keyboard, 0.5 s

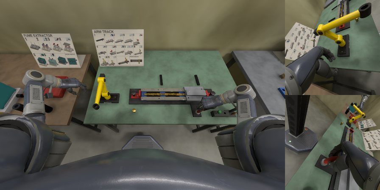R 406 658 236, 0 100 -1, -100 0 1, 13, tips 16 32 125, 24 59 125, 6 61 126, -10 43 56, -22 42 51. L -428 611 346, -1 100 0, -86 -1 -50, 32, tips 15 -23 125, 23 -70 125, 6 -70 126, -10 -40 66, -21 -39 59. Base. Head 0 62. Camera 745, 0 88 47, 100 0 0

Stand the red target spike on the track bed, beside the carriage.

R> f4 x13
